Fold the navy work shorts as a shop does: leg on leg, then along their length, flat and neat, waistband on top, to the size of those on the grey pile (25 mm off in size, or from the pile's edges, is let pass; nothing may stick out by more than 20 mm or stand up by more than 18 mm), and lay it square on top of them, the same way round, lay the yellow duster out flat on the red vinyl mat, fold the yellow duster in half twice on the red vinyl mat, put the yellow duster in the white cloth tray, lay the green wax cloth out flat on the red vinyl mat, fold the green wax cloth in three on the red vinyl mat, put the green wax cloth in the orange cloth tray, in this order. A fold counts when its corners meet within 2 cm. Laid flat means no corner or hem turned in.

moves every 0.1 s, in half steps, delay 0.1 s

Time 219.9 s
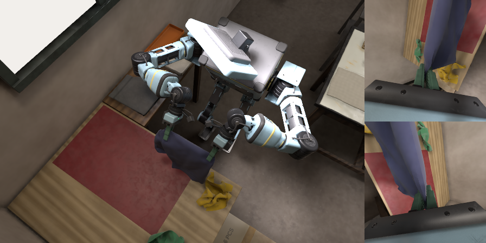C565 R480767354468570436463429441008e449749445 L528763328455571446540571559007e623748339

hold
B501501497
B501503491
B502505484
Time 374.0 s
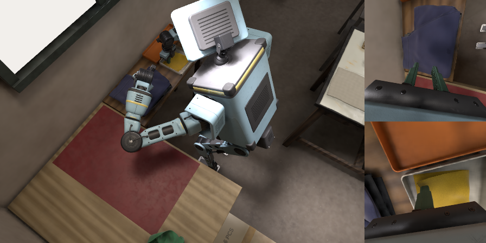C565 R476838520500600500556500583000e546779552 L442793442476590535565542437033e442769351

R486502508
R487502507
R487500507
R489500508
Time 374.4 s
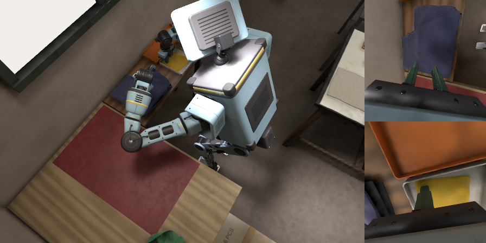C565 R473839522500600500556500583000e544779551 L442793442476590535565542437033e442769351

R493500505
hold
hold
hold
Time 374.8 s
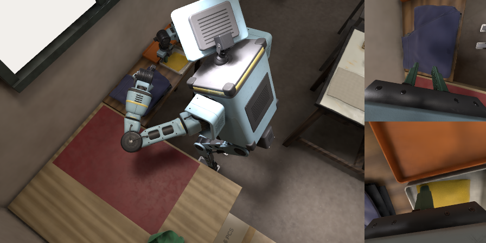C565 R471839523500600500556500583000e543779550 L442793442476590535565542437033e442769351

R503480499e503484504
R509464496500500500514
R526462487500500500508
R545472477500500500510
R553474475
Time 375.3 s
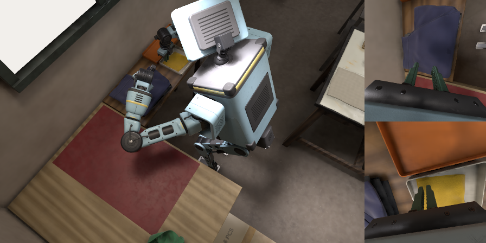C565 R474833521500600500556500583009e545776552 L442793442476590535565542437033e443769351

R558476475500500500509
R558476475e530486519
R555478476
R531486485
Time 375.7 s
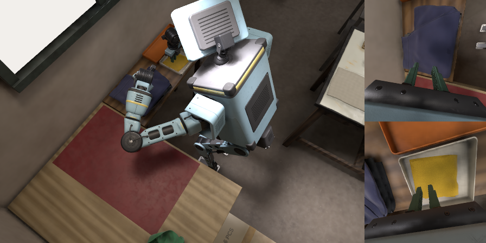C565 R486828516499600500556500583016e552774557 L442793442476590535565542437033e443769351

R510496494
hold
hold
hold
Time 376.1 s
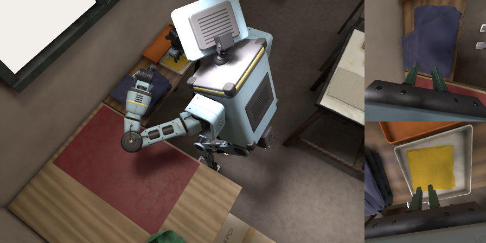C565 R490826514499600500556500583016e554773558 L442793442476590535565542437033e443769351

hold
R519508506498514499506
R541514514495528497513
R549516516494534499500
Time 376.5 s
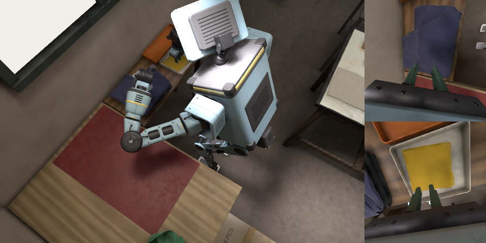C565 R493827515500600499562501579027e555774558 L442793442476590535565542437033e443769351

R549516516494534499507
R549516516494534499500
R545516514496532500500
R529522509498518499500
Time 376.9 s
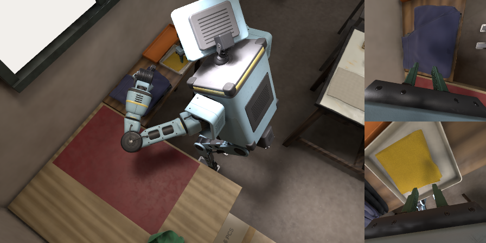C565 R504831518500600494580504560036e567776563 L442793442476590535565542437033e443769351

R514526508
R505528507
R503526506
R503518504
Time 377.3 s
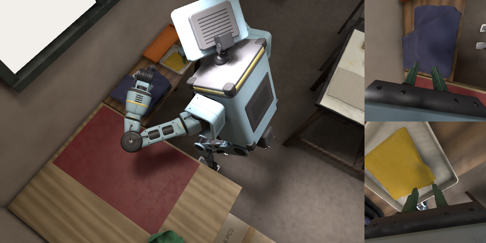C565 R507836520500600494583503556036e573779563 L442793442476590535565542437033e443769351

hold
hold
hold
R496504503
R492508502e496496500
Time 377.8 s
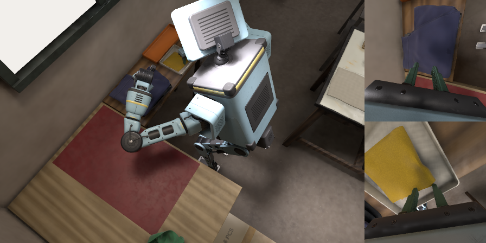C565 R507838520500600494583503556036e573780563 L442793442476590535565542437033e443769351

R493510501
R498508499
R501508498
R500508500
